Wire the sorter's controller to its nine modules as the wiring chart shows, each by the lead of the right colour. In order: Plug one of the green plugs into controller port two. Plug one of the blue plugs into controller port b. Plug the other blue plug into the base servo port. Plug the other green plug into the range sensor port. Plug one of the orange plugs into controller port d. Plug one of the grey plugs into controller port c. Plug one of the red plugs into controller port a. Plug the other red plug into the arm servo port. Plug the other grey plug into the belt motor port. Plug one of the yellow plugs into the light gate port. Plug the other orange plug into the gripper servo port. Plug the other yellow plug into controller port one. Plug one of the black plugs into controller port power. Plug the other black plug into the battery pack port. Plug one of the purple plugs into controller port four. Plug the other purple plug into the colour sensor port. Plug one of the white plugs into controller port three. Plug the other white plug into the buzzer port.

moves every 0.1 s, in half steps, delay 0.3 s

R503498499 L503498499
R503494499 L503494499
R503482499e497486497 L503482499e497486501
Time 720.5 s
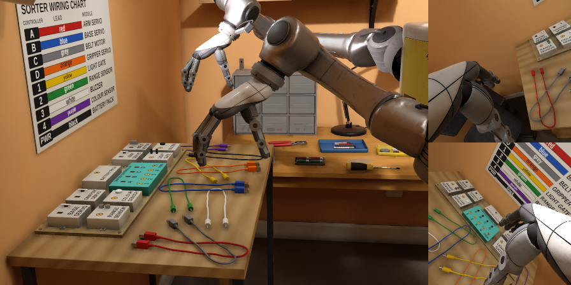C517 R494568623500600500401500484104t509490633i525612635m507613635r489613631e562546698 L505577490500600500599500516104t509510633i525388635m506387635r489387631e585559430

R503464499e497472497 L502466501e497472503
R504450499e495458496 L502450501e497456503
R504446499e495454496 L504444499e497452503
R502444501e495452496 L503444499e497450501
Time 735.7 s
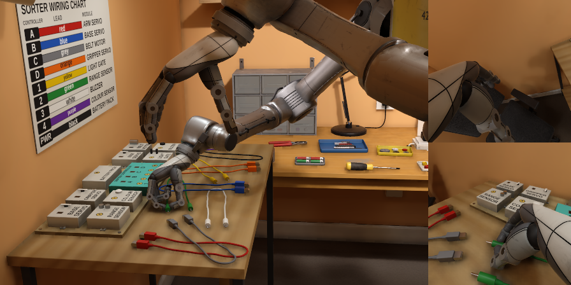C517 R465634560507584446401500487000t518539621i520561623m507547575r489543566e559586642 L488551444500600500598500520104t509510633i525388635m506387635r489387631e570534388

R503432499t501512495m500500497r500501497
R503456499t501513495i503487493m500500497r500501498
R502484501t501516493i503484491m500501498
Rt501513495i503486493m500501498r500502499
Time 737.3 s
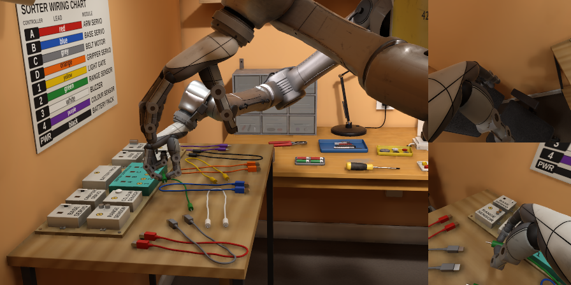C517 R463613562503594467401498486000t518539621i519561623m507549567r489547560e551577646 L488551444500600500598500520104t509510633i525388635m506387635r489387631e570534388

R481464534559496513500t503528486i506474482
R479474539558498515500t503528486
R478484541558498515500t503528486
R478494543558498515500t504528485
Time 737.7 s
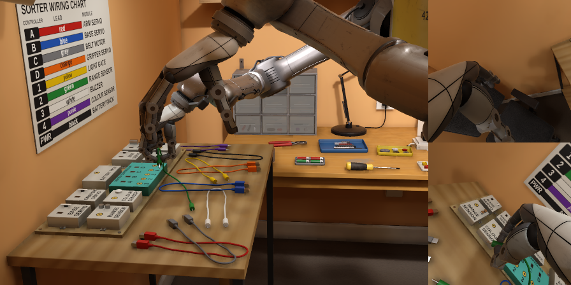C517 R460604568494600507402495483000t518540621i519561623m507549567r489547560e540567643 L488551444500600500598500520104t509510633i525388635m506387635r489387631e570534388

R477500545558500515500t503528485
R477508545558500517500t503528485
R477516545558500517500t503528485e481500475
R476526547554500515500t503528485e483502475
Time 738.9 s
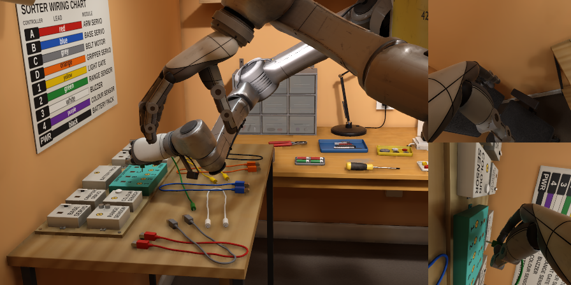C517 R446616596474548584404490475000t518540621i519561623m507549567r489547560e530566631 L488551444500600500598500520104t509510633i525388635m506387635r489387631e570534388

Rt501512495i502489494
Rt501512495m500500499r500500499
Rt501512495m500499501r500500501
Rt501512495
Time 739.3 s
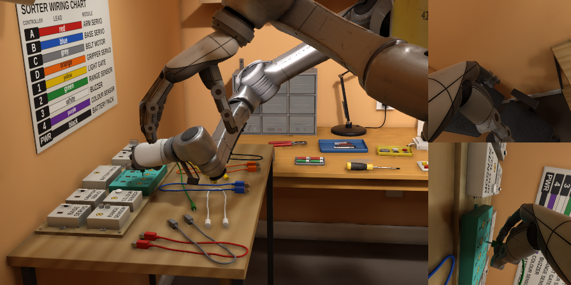C517 R446618596473547584404489475000t518540622i520561623m507549567r489547560e530568630 L488551444500600500598500520104t509510633i525388635m506387635r489387631e570534388

Rt501512495r500500501
Rt501512495m500500501
Rt501513495
R502498501499500496500t501513495
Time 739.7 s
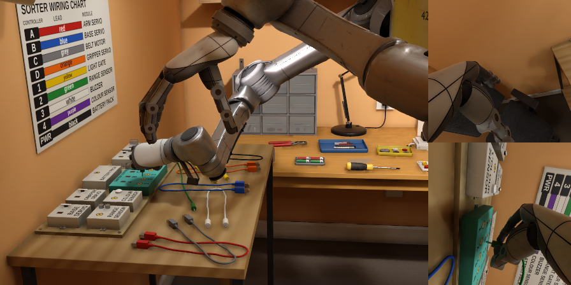C517 R446618596473547584404489475000t518539622i519561623m507549567r489547560e530568630 L488551444500600500598500520104t509510633i525388635m506387635r489387631e570534388

R502500501499500491500t501513495
R500500500499500489500t501512495
R500502500500500487500t501512495
R502502501t501513495
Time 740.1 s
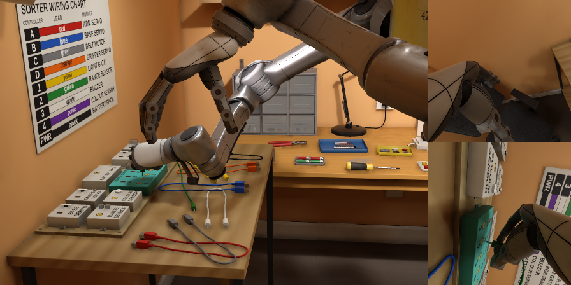C517 R446618596474548584404491475000t518539622i519561623m507549567r489547560e530568630 L488551444500600500598500520104t509510633i525388635m506387635r489387631e570534388

R502504501499500496500t501513495
R502508501t501513495
R502508501t501513495
R504506501t501513495
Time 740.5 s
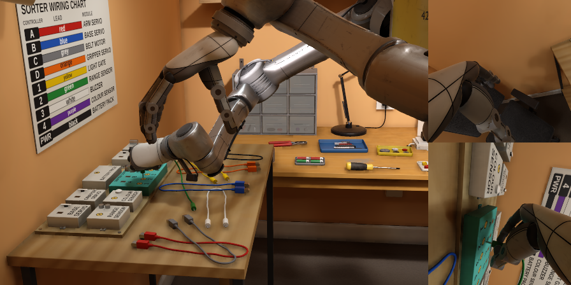C517 R445619596477550584403498475000t518539621i519561623m507549567r489547560e529567630 L488551444500600500598500520104t509510633i525388635m506387635r489387631e570534388

Rt501513495
Rt501513495
Rt501512495
Rt501513495
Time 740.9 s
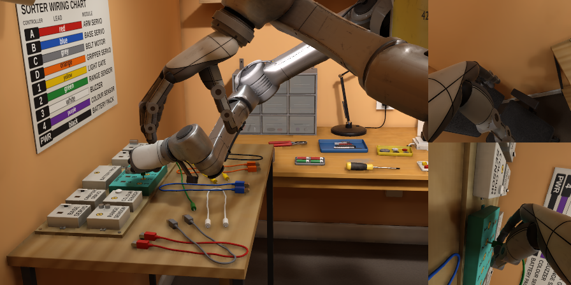C517 R446621596477550584403498475000t518539621i519561623m507549567r489547560e530568629 L488551444500600500598500520104t509510633i525388635m506387635r489387631e570534388

R502502501502500501500t501513495
R503508499504500499500t500513495
R501514498t501515494i503486493e494504487
R501522503t501518492i503483491e495506488
R501524504t502521491i503481489
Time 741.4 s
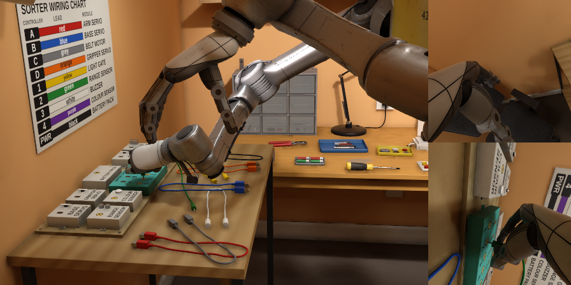C517 R446621596477550584403498475000t518539621i519561623m507549567r489547560e530568629 L488551444500600500598500520104t509510633i525388635m506387635r489387631e570534388

R503526505t502524488i502478486
R503522505t503527486i504476484
Rt503529485i506475483
Rt503528485
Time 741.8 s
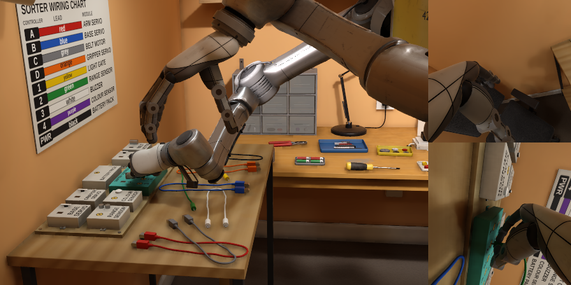C517 R445623596477548585403498475000t518539622i521561623m507549567r489547560e529569628 L488551444500600500598500520104t509510633i525388635m506387635r489387631e570534388

Rt503529485
Rt503526487i505477486
Rt501512495i502489494
Rt500499500i500499500
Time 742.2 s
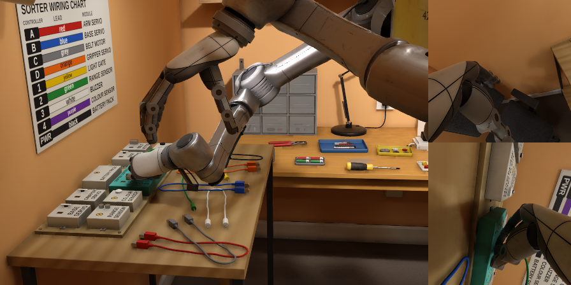C517 R445625596477548585403498475000t518539622i519560623m507549567r489547560e529570627 L488552444500600500598500520104t509510633i525388635m506387635r489387631e570534388

Ri500501500
Rt500499500
Ri500502500
Rt500498500i500503500
Rt499494501i499508501m500499502r500499502
Rt499492501i499510502m500499506r500497506
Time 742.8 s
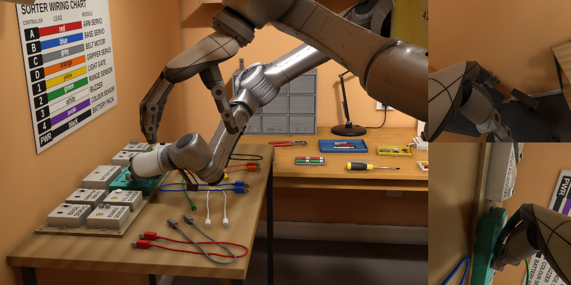C517 R445625596477548585403498475001t518537621i519561622m507549567r489547560e529570627 L488551444500600500598500520104t509510633i525388635m506387635r489387631e570534388

Rt498492502i498510503m500499506r500497507
Rt499492502i499508502m500500507r500498507
R506496496i499506502m500500508r500499506
R508482482t500500501i500499500
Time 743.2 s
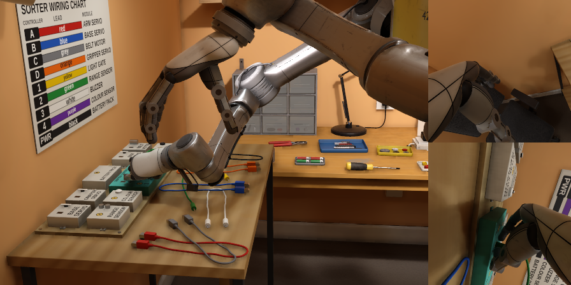C517 R445625596477548585403498475008t517534621i518568622m507548571r489545564e529570627 L488551444500600500598500520104t509510633i525388635m506387635r489387631e570534388

R509452473t501509498i502490497m500500501r501500500
R510422470t502516495i503483493m500500496r500500497
R510408476t500501500i500500501m500500501r500500501e480464502
R507408484t499495502i499506503m500500502e480460504
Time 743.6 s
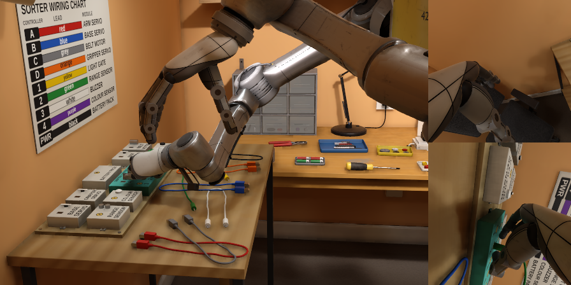C517 R446623594477549584403499475014t516530623i518572624m507547580r489543571e529570627 L488552444500600500598500520104t509510633i525388635m506387635r489387631e570534388

R502420492e482466503
R501434496e487474502
R503458499
R503480499t500499500
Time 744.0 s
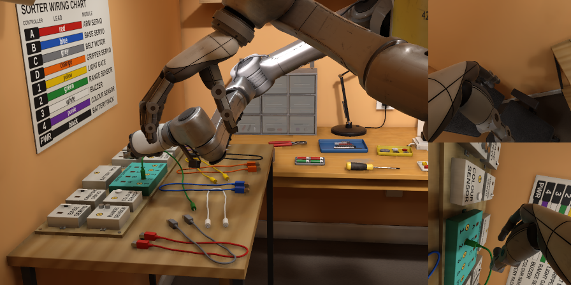C517 R447605589477549584403498474008t517534622i518568624m507547580r489543571e526563628 L488551444500600500598500520104t509510633i525388635m506387635r489387631e570534388

R502494501
hold
hold
hold
